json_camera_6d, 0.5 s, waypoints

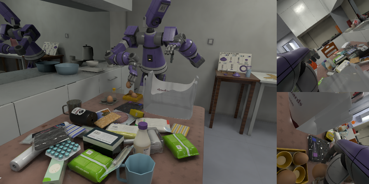R -66 -61 1290, -42 90 14, 36 30 -89, 22, tips 15 21 124, 16 72 125, 6 45 63, -10 43 56. L 200 -220 1112, -23 97 -11, 38 19 90, 96, tips 15 26 115, 21 -120 115, 4 -120 116, -13 -121 113. Base. Camera 465, 4 -95 -31
{"right": {"position": [-0.066, -0.061, 1.290], "rotation": [0.837, 0.321, 0.444, 0.356, 0.298, -0.886], "gripper": 0.022, "thumb": [0.015, 0.021, 0.124], "index": [0.016, 0.072, 0.125], "middle": [0.006, 0.045, 0.063], "ring": [-0.010, 0.043, 0.056]}, "left": {"position": [0.200, -0.220, 1.112], "rotation": [-0.895, -0.170, 0.412, 0.380, 0.193, 0.905], "gripper": 0.096, "thumb": [0.015, 0.026, 0.115], "index": [0.021, -0.120, 0.115], "middle": [0.004, -0.120, 0.116], "ring": [-0.013, -0.121, 0.113]}, "base": [0.000, 0.000, 0.000]}

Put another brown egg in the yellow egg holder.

{"right": {"position": [-0.068, -0.045, 1.297], "rotation": [0.841, 0.314, 0.441, 0.352, 0.301, -0.886], "gripper": 0.007, "thumb": [0.016, 0.035, 0.122], "index": [0.017, 0.058, 0.122], "middle": [0.006, 0.045, 0.063], "ring": [-0.010, 0.043, 0.055]}, "left": {"position": [0.199, -0.220, 1.112], "rotation": [-0.895, -0.170, 0.413, 0.380, 0.193, 0.905], "gripper": 0.096, "thumb": [0.015, 0.026, 0.115], "index": [0.021, -0.120, 0.115], "middle": [0.004, -0.120, 0.117], "ring": [-0.013, -0.121, 0.113]}, "base": [0.000, 0.000, 0.000]}
